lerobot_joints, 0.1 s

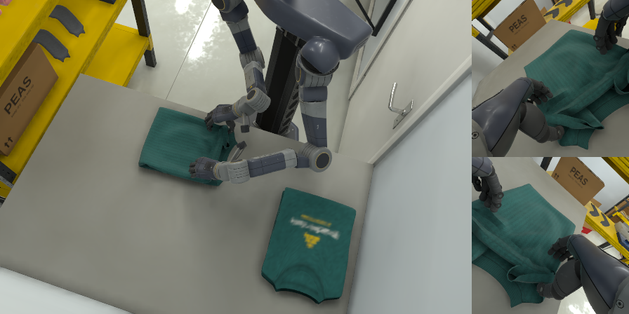R joints -99 29 44 92 -64 -110 85, 329 52 51, 9 2 -100, 65 -76 4, 60, tips 15 9 124, 21 84 125, 4 84 125, -12 85 122, -28 87 109. L joints 55 45 -70 88 73 -77 -43, 480 156 52, -5 -7 -100, -43 90 -5, 61, tips 15 -9 124, 21 -85 125, 4 -84 125, -13 -85 122, -28 -87 109. Torso joints 568. Base. Camera 820 567 1409, -31 -26 -91, -75 66 6
{"right_j1.pos": -98.6, "right_j2.pos": 29.4, "right_j3.pos": 43.6, "right_j4.pos": 91.9, "right_j5.pos": -64.0, "right_j6.pos": -109.8, "right_j7.pos": 85.2, "right_grip.pos": 63, "right_thumb_x.pos": 14.9, "right_thumb_y.pos": 8.8, "right_thumb_z.pos": 124.0, "right_index_x.pos": 21.3, "right_index_y.pos": 84.3, "right_index_z.pos": 125.1, "right_middle_x.pos": 3.8, "right_middle_y.pos": 84.2, "right_middle_z.pos": 125.0, "right_ring_x.pos": -12.0, "right_ring_y.pos": 84.7, "right_ring_z.pos": 121.8, "right_little_x.pos": -27.7, "right_little_y.pos": 86.8, "right_little_z.pos": 109.4, "left_j1.pos": 54.5, "left_j2.pos": 45.1, "left_j3.pos": -70.0, "left_j4.pos": 88.5, "left_j5.pos": 73.3, "left_j6.pos": -76.6, "left_j7.pos": -43.5, "left_grip.pos": 63, "left_thumb_x.pos": 15.2, "left_thumb_y.pos": -8.6, "left_thumb_z.pos": 123.9, "left_index_x.pos": 21.0, "left_index_y.pos": -84.7, "left_index_z.pos": 125.5, "left_middle_x.pos": 3.6, "left_middle_y.pos": -83.8, "left_middle_z.pos": 125.1, "left_ring_x.pos": -12.8, "left_ring_y.pos": -84.9, "left_ring_z.pos": 121.7, "left_little_x.pos": -27.9, "left_little_y.pos": -87.4, "left_little_z.pos": 109.4, "t1.pos": 568.2, "forward.pos": 0.0, "left.pos": 0.0, "turn_left.pos": 0.0}

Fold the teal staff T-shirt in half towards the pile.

{"right_j1.pos": -98.2, "right_j2.pos": 29.8, "right_j3.pos": 44.3, "right_j4.pos": 92.9, "right_j5.pos": -62.7, "right_j6.pos": -110.1, "right_j7.pos": 84.2, "right_grip.pos": 63, "right_thumb_x.pos": 14.9, "right_thumb_y.pos": 8.4, "right_thumb_z.pos": 124.0, "right_index_x.pos": 21.3, "right_index_y.pos": 83.7, "right_index_z.pos": 125.2, "right_middle_x.pos": 3.8, "right_middle_y.pos": 83.7, "right_middle_z.pos": 125.1, "right_ring_x.pos": -12.7, "right_ring_y.pos": 84.2, "right_ring_z.pos": 122.2, "right_little_x.pos": -27.6, "right_little_y.pos": 86.8, "right_little_z.pos": 109.4, "left_j1.pos": 53.2, "left_j2.pos": 46.3, "left_j3.pos": -70.3, "left_j4.pos": 88.5, "left_j5.pos": 72.1, "left_j6.pos": -77.3, "left_j7.pos": -41.4, "left_grip.pos": 63, "left_thumb_x.pos": 14.8, "left_thumb_y.pos": -8.2, "left_thumb_z.pos": 123.9, "left_index_x.pos": 21.0, "left_index_y.pos": -84.8, "left_index_z.pos": 125.5, "left_middle_x.pos": 3.6, "left_middle_y.pos": -83.9, "left_middle_z.pos": 125.0, "left_ring_x.pos": -12.8, "left_ring_y.pos": -84.4, "left_ring_z.pos": 121.7, "left_little_x.pos": -27.8, "left_little_y.pos": -87.4, "left_little_z.pos": 109.4, "t1.pos": 568.3, "forward.pos": 0.0, "left.pos": 0.0, "turn_left.pos": 0.0}
